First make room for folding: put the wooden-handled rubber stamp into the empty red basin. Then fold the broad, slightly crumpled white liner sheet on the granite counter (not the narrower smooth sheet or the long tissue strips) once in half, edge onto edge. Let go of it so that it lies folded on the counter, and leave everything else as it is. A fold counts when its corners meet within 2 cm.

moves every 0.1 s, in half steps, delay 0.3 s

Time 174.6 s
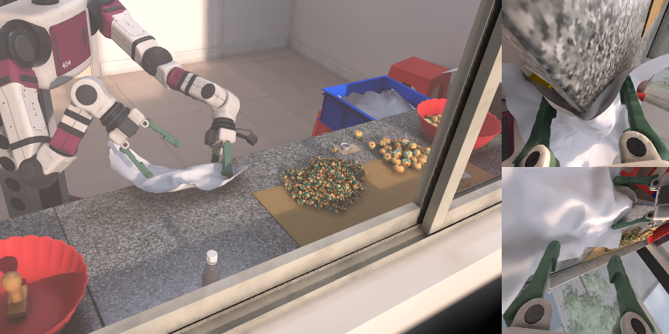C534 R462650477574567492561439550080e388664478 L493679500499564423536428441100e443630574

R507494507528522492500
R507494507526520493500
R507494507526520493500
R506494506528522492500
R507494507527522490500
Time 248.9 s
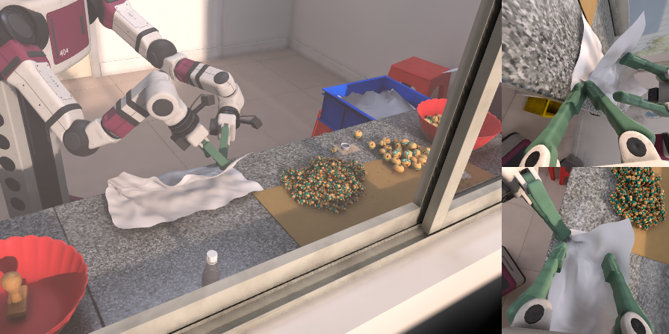C534 R493657489553581525553491416065e413646488 L494667502495542410498409458000e445627582

R502538499495500503500
R502530499493500500500
R502522499
R502518499
hold
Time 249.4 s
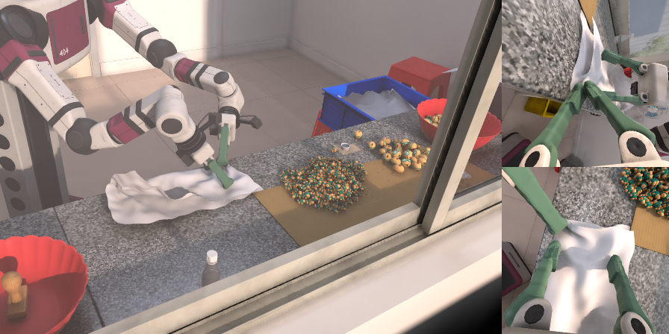C534 R494667488549584525553495415079e414646490 L494667502495542410498409458000e445627581

hold
hold
hold
hold
hold
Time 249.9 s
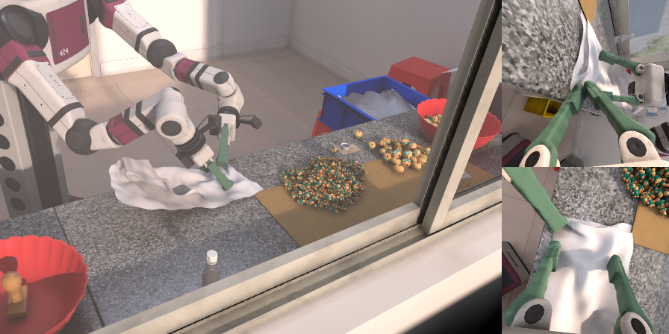C534 R494667488548584525553495415079e414646490 L494667502495542410498409458000e445627581

hold
hold
hold
hold
hold
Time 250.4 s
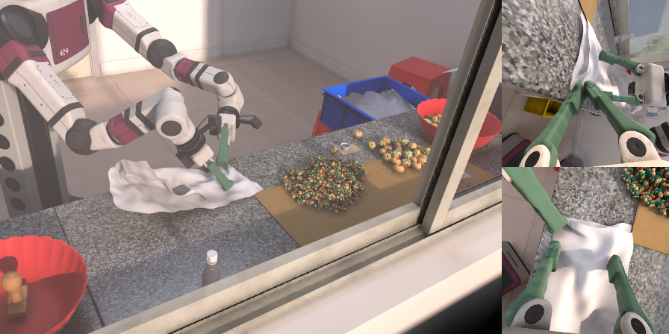C534 R494667488548584525553495415079e414646490 L494667502495542410498409458000e445627582

hold
hold
hold
hold
hold
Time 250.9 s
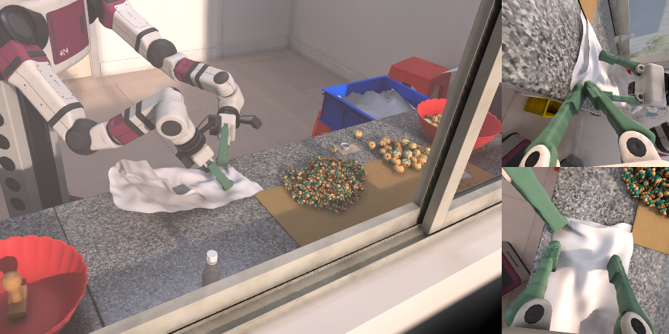C534 R494667488548584525553495415079e414646490 L494667502495542410498409458000e445627582

hold
hold
R494510494 L501516502
R488510489 L501518502
R483510484
R480510482498500501500
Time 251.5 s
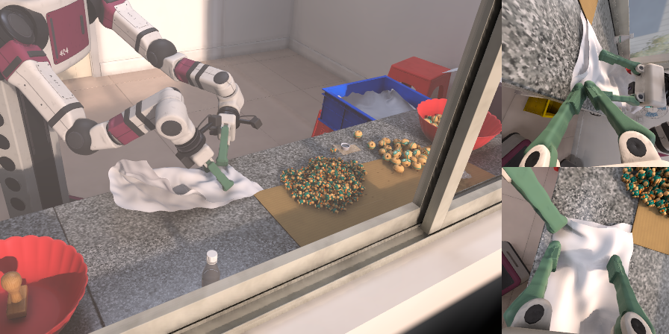C534 R493667487549584525553495415079e413647490 L494667502495542410498409458000e446627581

R478510480 L502518503
R478510476 L502518503
R475510475
R475510475
R479510478
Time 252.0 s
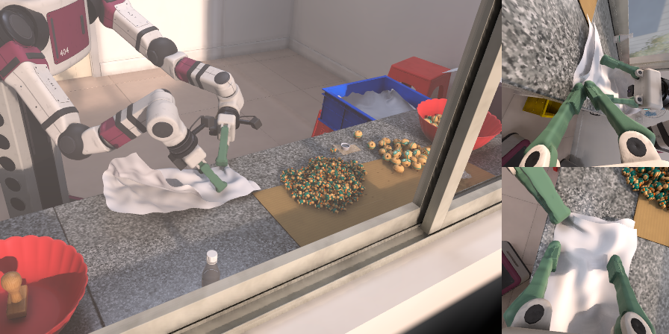C534 R489667485550583525552495415079e409649487 L494667502495542409498409458000e446626581

R480510479
R481510481
R483510484
R483510484
R483510484 L504518502
